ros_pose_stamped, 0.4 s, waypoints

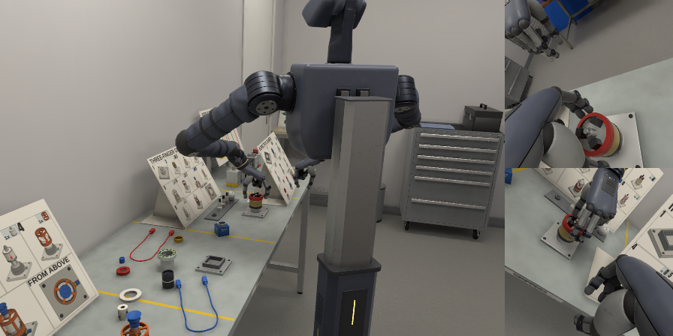R 431 -66 125, 1 0 -100, 53 85 1, 16, tips 15 25 124, 15 69 126, 7 43 74, -10 40 66, -21 39 60. L 462 135 81, 0 1 -100, 11 99 1, 70, tips 15 -5 124, 24 -89 125, 6 -89 126, -10 -40 62, -21 -39 56. Base. Camera -1066 547 632, 93 -24 -26, -24 -97 2
right_pose: {position: {x: 0.4313, y: -0.0658, z: 0.1252}, orientation: {x: 0.274, y: 0.962, z: 0.002, w: 0.003}}
right_gripper: {position: 0.0161}
right_thumb: {thumb_x: 0.0148, thumb_y: 0.0249, thumb_z: 0.1243}
right_index: {index_x: 0.0153, index_y: 0.0686, index_z: 0.1257}
right_middle: {middle_x: 0.0066, middle_y: 0.0435, middle_z: 0.0740}
right_ring: {ring_x: -0.0098, ring_y: 0.0403, ring_z: 0.0661}
right_little: {little_x: -0.0215, little_y: 0.0392, little_z: 0.0597}
left_pose: {position: {x: 0.4622, y: 0.1349, z: 0.0808}, orientation: {x: -0.054, y: -0.999, z: -0.005, w: 0.002}}
left_gripper: {position: 0.0695}
left_thumb: {thumb_x: 0.0145, thumb_y: -0.0046, thumb_z: 0.1245}
left_index: {index_x: 0.0238, index_y: -0.0890, index_z: 0.1253}
left_middle: {middle_x: 0.0062, middle_y: -0.0893, middle_z: 0.1256}
left_ring: {ring_x: -0.0098, ring_y: -0.0403, ring_z: 0.0617}
left_little: {little_x: -0.0211, little_y: -0.0394, little_z: 0.0556}
base: {forward: 0.0000, left: 0.0000, turn_left: 0.000}

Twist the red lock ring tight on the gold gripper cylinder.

right_pose: {position: {x: 0.4315, y: -0.0662, z: 0.1250}, orientation: {x: 0.274, y: 0.962, z: 0.002, w: 0.003}}
right_thumb: {thumb_x: 0.0150, thumb_y: 0.0255, thumb_z: 0.1246}
right_index: {index_x: 0.0151, index_y: 0.0680, index_z: 0.1252}
right_middle: {middle_x: 0.0066, middle_y: 0.0436, middle_z: 0.0742}
right_ring: {ring_x: -0.0098, ring_y: 0.0401, ring_z: 0.0660}
right_little: {little_x: -0.0210, little_y: 0.0392, little_z: 0.0591}
left_pose: {position: {x: 0.4617, y: 0.1337, z: 0.0818}, orientation: {x: 0.290, y: -0.957, z: -0.001, w: 0.000}}
left_gripper: {position: 0.0702}
left_thumb: {thumb_x: 0.0147, thumb_y: -0.0040, thumb_z: 0.1244}
left_index: {index_x: 0.0242, index_y: -0.0896, index_z: 0.1253}
left_middle: {middle_x: 0.0062, middle_y: -0.0896, middle_z: 0.1256}
left_ring: {ring_x: -0.0098, ring_y: -0.0405, ring_z: 0.0651}
left_little: {little_x: -0.0212, little_y: -0.0393, little_z: 0.0589}
